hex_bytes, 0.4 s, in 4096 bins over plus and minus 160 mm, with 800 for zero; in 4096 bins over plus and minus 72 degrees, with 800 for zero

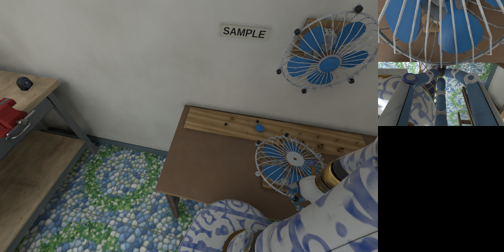R 377 636 174, -5 100 -1, 72 3 -69, 12, tips 0 -15 147, 14 8 146, -10 6 145. Base. Camera 1548, 0 78 62, 100 0 0

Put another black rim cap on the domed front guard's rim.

800800800800800800EC48007CD81682083881D800800800800800800
